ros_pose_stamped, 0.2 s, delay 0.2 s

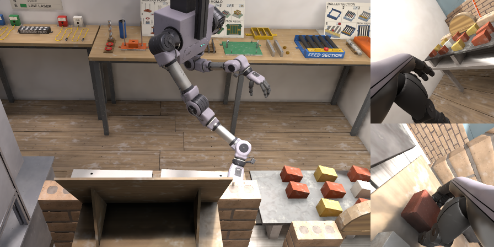R 574 -338 21, -24 -30 -92, 64 -76 8, 53, tips 14 9 125, 23 77 126, 5 78 125, -14 78 122, -34 75 110. L 372 269 192, 34 0 -94, -94 0 -34, 85, tips 15 3 125, 25 -97 126, 5 -97 126, -15 -97 122, -38 -94 107. Base. Camera 1020 -1335 1297, -46 63 -63, 79 62 3
right_pose: {position: {x: 0.5737, y: -0.3379, z: 0.0212}, orientation: {x: 0.923, y: 0.331, z: -0.166, w: 0.102}}
right_gripper: {position: 0.0531}
right_thumb: {thumb_x: 0.0145, thumb_y: 0.0091, thumb_z: 0.1247}
right_index: {index_x: 0.0232, index_y: 0.0768, index_z: 0.1256}
right_middle: {middle_x: 0.0050, middle_y: 0.0776, middle_z: 0.1252}
right_ring: {ring_x: -0.0136, ring_y: 0.0782, ring_z: 0.1216}
right_little: {little_x: -0.0340, little_y: 0.0752, little_z: 0.1096}
left_pose: {position: {x: 0.3724, y: 0.2685, z: 0.1919}, orientation: {x: -0.696, y: 0.697, z: -0.123, w: 0.122}}
left_gripper: {position: 0.0854}
left_thumb: {thumb_x: 0.0148, thumb_y: 0.0033, thumb_z: 0.1247}
left_index: {index_x: 0.0251, index_y: -0.0971, index_z: 0.1259}
left_middle: {middle_x: 0.0050, middle_y: -0.0970, middle_z: 0.1258}
left_ring: {ring_x: -0.0153, ring_y: -0.0971, ring_z: 0.1221}
left_little: {little_x: -0.0379, little_y: -0.0939, little_z: 0.1072}
base: {forward: 0.0000, left: 0.0000, turn_left: 0.000}

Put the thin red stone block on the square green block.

right_pose: {position: {x: 0.5722, y: -0.3373, z: 0.0354}, orientation: {x: 0.921, y: 0.337, z: -0.166, w: 0.103}}
right_gripper: {position: 0.0356}
right_thumb: {thumb_x: 0.0174, thumb_y: 0.0477, thumb_z: 0.1155}
right_index: {index_x: 0.0212, index_y: 0.0569, index_z: 0.1213}
right_middle: {middle_x: 0.0050, middle_y: 0.0646, middle_z: 0.1221}
right_ring: {ring_x: -0.0136, ring_y: 0.0726, ring_z: 0.1208}
right_little: {little_x: -0.0333, little_y: 0.0721, little_z: 0.1096}
left_pose: {position: {x: 0.3723, y: 0.2687, z: 0.1920}, orientation: {x: -0.696, y: 0.697, z: -0.123, w: 0.122}}
left_gripper: {position: 0.0851}
left_thumb: {thumb_x: 0.0148, thumb_y: 0.0032, thumb_z: 0.1247}
left_middle: {middle_x: 0.0050, middle_y: -0.0969, middle_z: 0.1258}
left_ring: {ring_x: -0.0150, ring_y: -0.0970, ring_z: 0.1221}
left_little: {little_x: -0.0383, little_y: -0.0955, little_z: 0.1074}
base: {forward: -0.0001, left: -0.0001, turn_left: 0.000}
